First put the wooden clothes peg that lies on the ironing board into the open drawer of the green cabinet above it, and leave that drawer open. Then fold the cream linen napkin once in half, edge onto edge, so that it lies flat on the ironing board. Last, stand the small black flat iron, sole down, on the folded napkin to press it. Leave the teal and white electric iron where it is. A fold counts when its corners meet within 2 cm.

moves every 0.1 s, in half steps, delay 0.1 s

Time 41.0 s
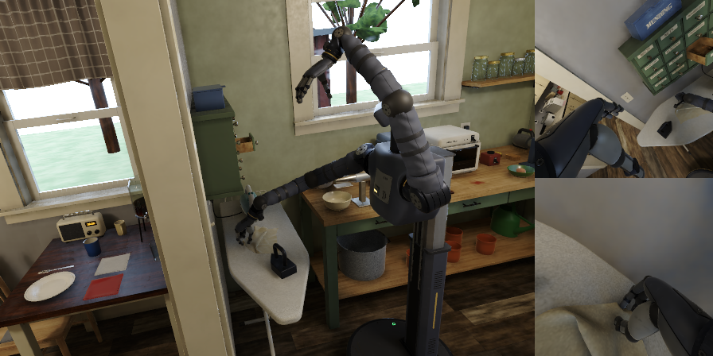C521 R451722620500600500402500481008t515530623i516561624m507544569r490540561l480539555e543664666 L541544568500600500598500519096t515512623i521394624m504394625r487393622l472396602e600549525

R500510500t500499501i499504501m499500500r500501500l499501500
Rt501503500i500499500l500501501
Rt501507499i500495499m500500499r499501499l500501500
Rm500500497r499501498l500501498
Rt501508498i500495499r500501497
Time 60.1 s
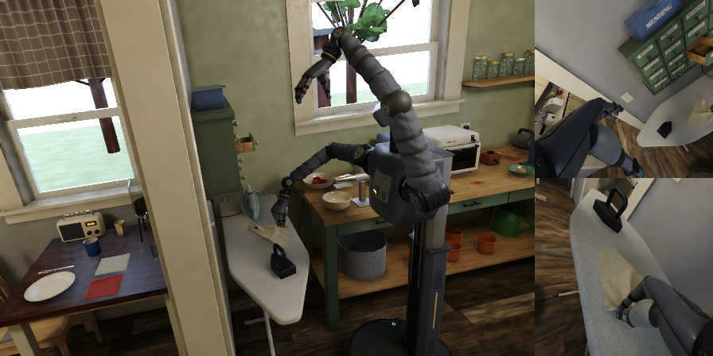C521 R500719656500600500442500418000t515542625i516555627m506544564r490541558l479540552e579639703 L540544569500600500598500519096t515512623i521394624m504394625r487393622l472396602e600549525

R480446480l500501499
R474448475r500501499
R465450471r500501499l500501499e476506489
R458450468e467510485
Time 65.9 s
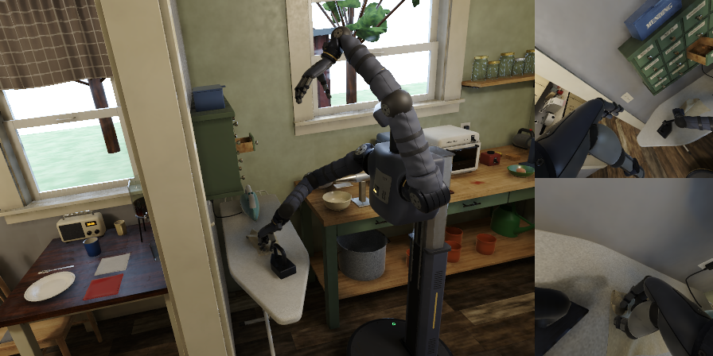C521 R480720598500600500402500520011t515529624i516565625m506543573r490540564l479539558e543666664 L540544569500600500598500519096t515512623i521394624m504394625r487393622l472396602e600549525

Rt500499500l500500501
Rl500500501
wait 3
R501498498
R501484498
R500468500
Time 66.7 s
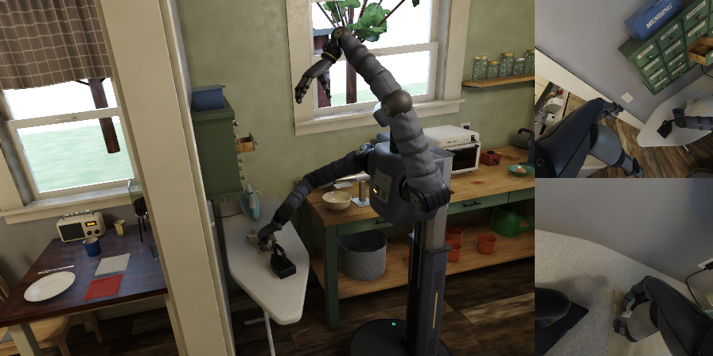C521 R480720598500600500402500520014t515526624i515567625m506543574r490541566l479539560e543666664 L540544569500600500598500519096t515512623i521394624m504394625r487393622l472396602e600549525

R494458508500498500500
R488456517500494500500
R470468541500486500500e505468533
R452484566500476500500e514464548
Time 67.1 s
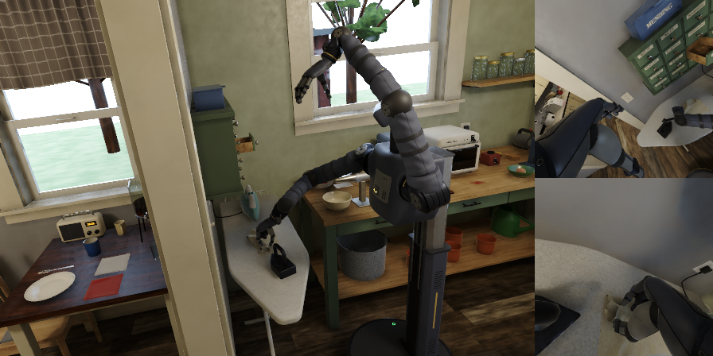C521 R478712600500600500402500518014t515526624i515567625m506543574r490541566l479539560e543662666 L540544568500600500598500519096t515512623i521394624m504394625r487393622l472396602e600549525

R441494581500472500500e520468548
R441498583498470499500e520474542
R440498585497470501500e516476533
R441500583499472502500e511478525
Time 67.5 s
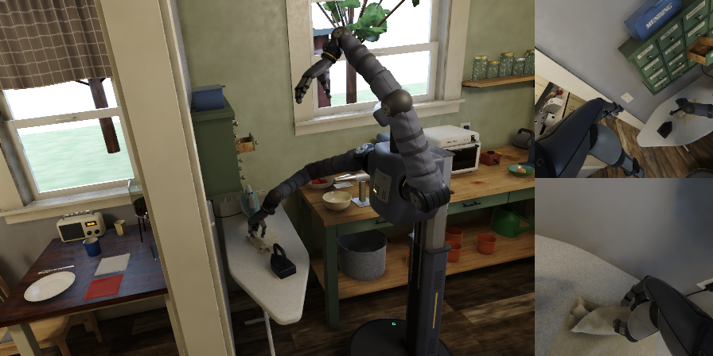C521 R467710615501600500400501498014t515526624i515567625m506543574r490541566l479539560e546655676 L540544569500600500598500519096t515512623i521394624m504394625r487393622l472396602e600549525

R447510575499474502500
R457520562499478502500
R474528539500486500500
R489528515
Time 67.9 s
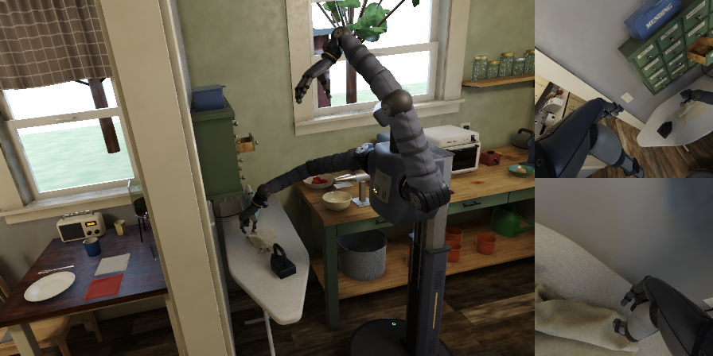C521 R456712631500600500402500479014t515526624i515567625m506543574r490541566l479539560e547653679 L540544569500600500598500519096t515512623i521394624m504394625r487393622l472396602e600549525

R499518502
R501506498
hold
hold
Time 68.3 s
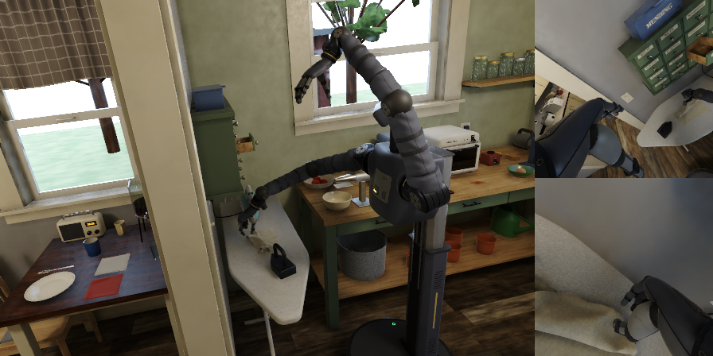C521 R454716633500600500403500476014t515526624i515567625m506543574r490541566l479539560e547654678 L540544568500600500598500519096t515512623i521394624m504394625r487393622l472396602e600549525

R496512498
R490524498t501505499i501496499l500500499
R492526499t500502500i500498500l501500500
R496522500t500503499i500497499
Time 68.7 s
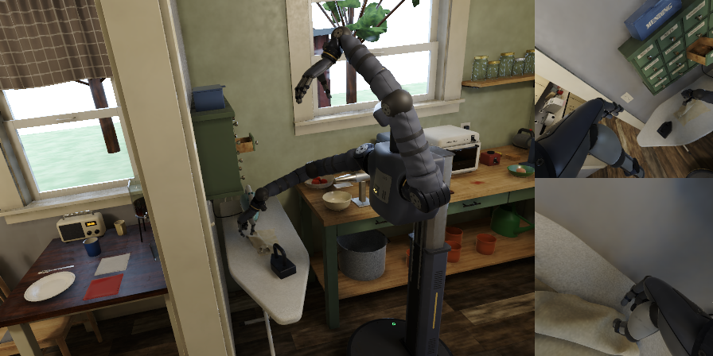C521 R454718633500600500403500476013t515527624i515567625m506543574r490541566l479539560e546655676 L541544569500600500598500519096t515512623i521394624m504394625r487393622l472396602e600549525

R498518499t500506499i501494499m500500497r500500497l500501498
R500516500t499500500i500499500m500500501r500499500l499500500
R500510500t500503500i500497500m500500499r500500499l500500499
Rt501508498i501494498m500500497r500500497l500500498
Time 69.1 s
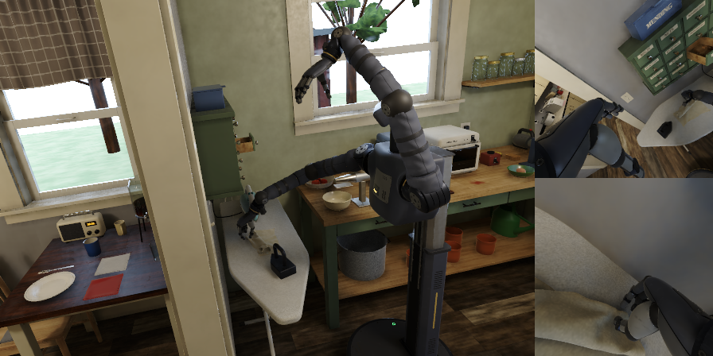C521 R453722633500600500403500477007t515530623i516562624m506543572r490540564l479539558e546657675 L541544569500600500598500519096t515512623i521394624m504394625r487393622l472396602e600549525

Rt500497501i499503501m500500501r500500501l500500501
Rt500496501
Rt500495502m500500502r500500502l500500502
Rt500497501i500502501m500501501r500500501
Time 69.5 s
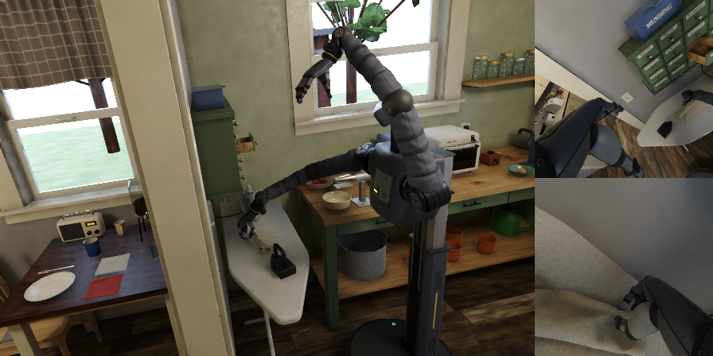C521 R453722633500600500403500477007t515531624i516562625m507543573r490540565l478539559e546657675 L541544568500600500598500519096t515512623i521394624m504394625r487393622l472396602e600549525

Rt500503501i500497501
Rt500504500
Rt500505500i500495500
Rt500506500i501493500
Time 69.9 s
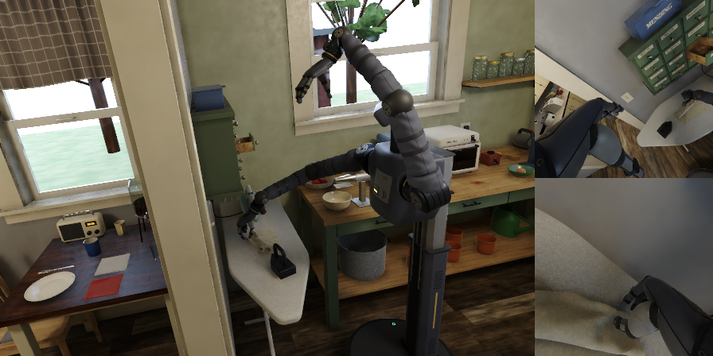C521 R453722633500600500403500477007t515531625i515562626m507544574r490540566l478539559e546657675 L541544568500600500598500519096t515512623i521394624m504394625r487393622l472396602e600549525

Rt500505500i501492500
Rt500505500i501491499
Rt500506500i502489498
Ri502489497
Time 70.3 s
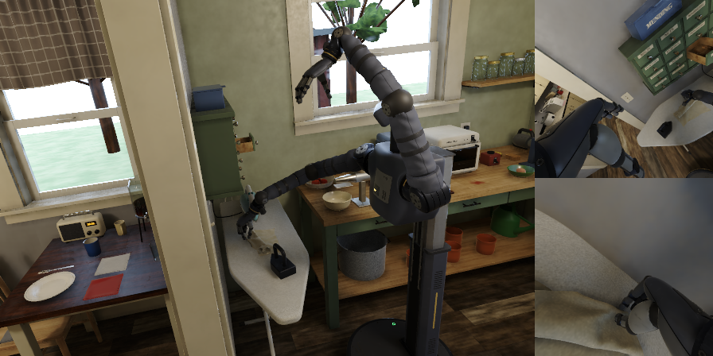C521 R452721633499600500403499477000t515536625i516558627m507544574r490540566l478539559e546657675 L541544568500600500598500520096t515512623i521394624m504394625r487393622l472396602e600549525

Rt500503499
Rt501506498
Rt501510497i502490497m500500498r500501498l501500498
Rt501513496i502487496m500500497r500500497
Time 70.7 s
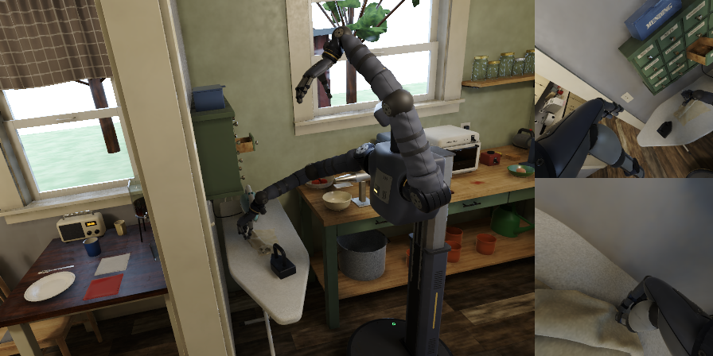C521 R453722633500600500403500477000t515538625i517553626m507544574r490540566l478539559e546657675 L541544568500600500598500519096t515512623i521394624m504394625r487393622l472396602e600549525

Rm500500497l501500497
Rm500500497r500500497
Rm500500497r500500497l501500498
Rm500500497l500500498
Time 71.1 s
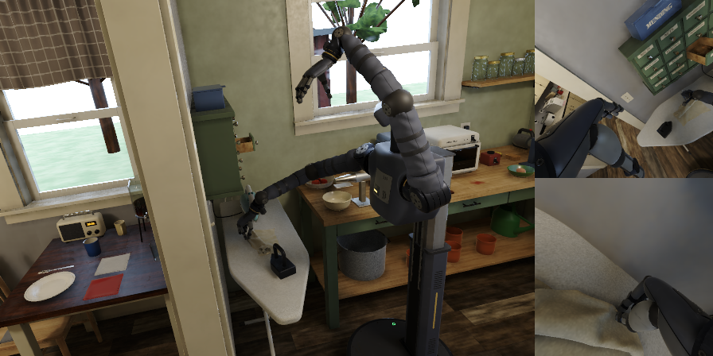C521 R453722633500600500403500477000t515539625i517552626m507544570r491540562l479539556e546657675 L541544568500600500598500519096t515512623i521394624m504394625r487393622l472396602e600549525

Rm500500497r499500497l500500498
Rm500500497l500500498
Rm500500497r500501497l500501498
R501506503m500500497l500501498
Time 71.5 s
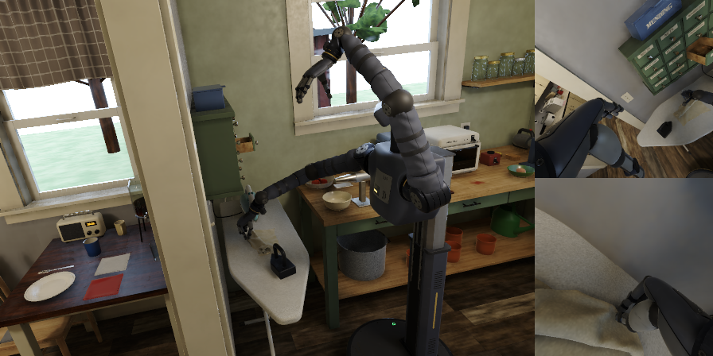C521 R453722633500600500403500477000t515539625i517552626m507544566r490540559l479539554e546657675 L541544568500600500598500519096t515512623i521394624m504394625r487393622l472396602e600549525

R501496503m500500497r500501498l500501498
R501484503m500501498r499501498
R503470503l500501499
R507464503m500501499r500501499
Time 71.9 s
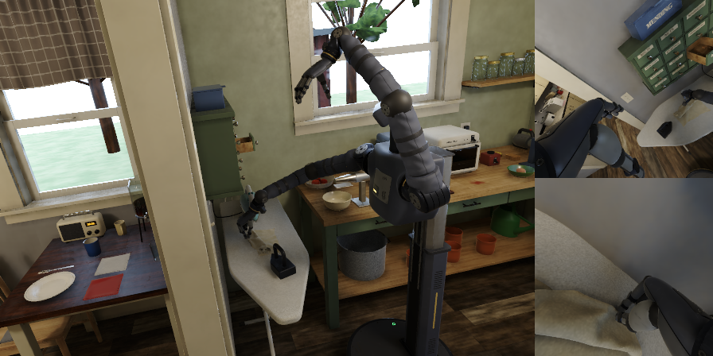C521 R453720633501600500403501477000t515539625i517552626m507545563r490541557l478541552e546656675 L540544569500600500598500519096t515512623i521394624m504394625r487393622l472396602e600549525

R514462504r500502499
R515468507
R512476508
R509484504
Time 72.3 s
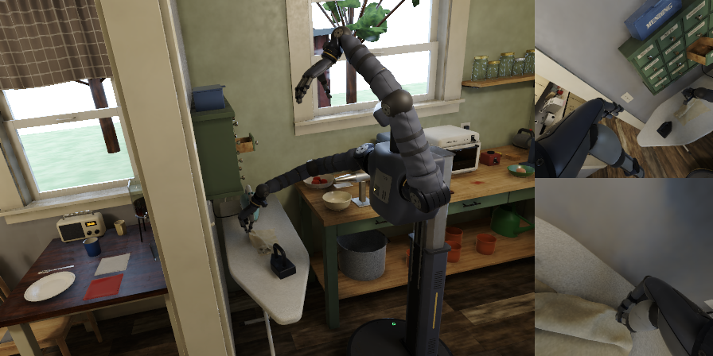C521 R455712634500600500403500477000t515539625i517552626m507545562r490543556l478541551e548653679 L541544568500600500598500519096t515512623i521394624m504394625r487393622l472396602e600549525

hold
hold
hold
hold
R516492509500496500500
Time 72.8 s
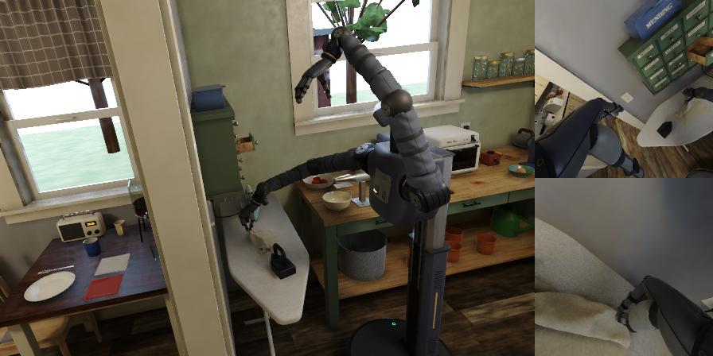C521 R456711635500600500403500477000t515539625i517552626m507545562r490543556l478541551e549652680 L540544569500600500598500519096t515512623i521394624m504394625r487393622l472396602e600549525

R531484518500494500500
R545484527500492500500e536476542
R553490528500492500500
R553504528500492500500
